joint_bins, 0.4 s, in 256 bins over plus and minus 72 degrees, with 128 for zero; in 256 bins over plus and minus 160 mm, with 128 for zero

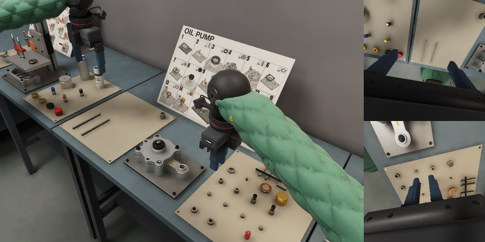R joints 89 44 -78 114 -87 100 -20, 695 -144 883, 0 1 -100, 100 0 0, 20. L joints 98 62 -79 110 100 -106 50, 698 361 983, -1 0 -100, 0 -100 0, 110. Torso joints 458. Base. Camera 251 -380 1388, 62 50 -61, 64 -77 3

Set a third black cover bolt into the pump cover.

125 138 129 126 126 127 115 46 128 128 128 128 128 128 128 255 128 128 128 128
